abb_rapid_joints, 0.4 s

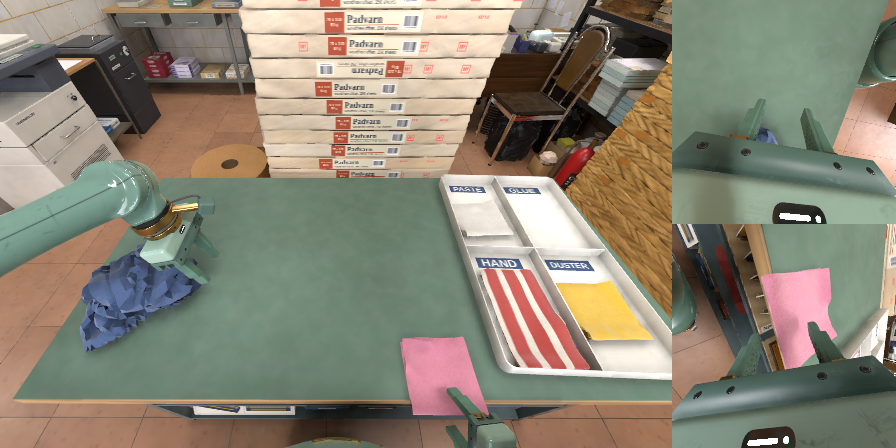R joints 32 58 -121 129 -19 -91 55, 199 -220 839, 70 14 -70, 71 0 71, 64. L joints 55 58 -60 108 111 -98 -16, 425 258 992, 0 -26 -97, -100 0 0, 50. Torso joints 418. Base. Head 0 48. Camera 120 0 1454, 67 0 -74, 0 -100 0
T_ROB_R: MoveAbsJ [32.4,57.9,-121.3,128.5,-18.6,-91.0,55.2], vmax, fine, tool0;
T_ROB_R: g_MoveTo 64.4;
T_ROB_L: MoveAbsJ [54.8,57.8,-59.6,107.7,110.9,-98.3,-16.4], vmax, fine, tool0;
T_ROB_L: g_MoveTo 50.3;
Set_torso [418.0];
Set_base [0.0,0.0,0.0];
Set_head [0.1,47.9];

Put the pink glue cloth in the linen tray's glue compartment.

T_ROB_R: MoveAbsJ [34.6,57.5,-120.2,126.6,-17.4,-87.7,54.2], vmax, fine, tool0;
Set_head [0.0,47.9];
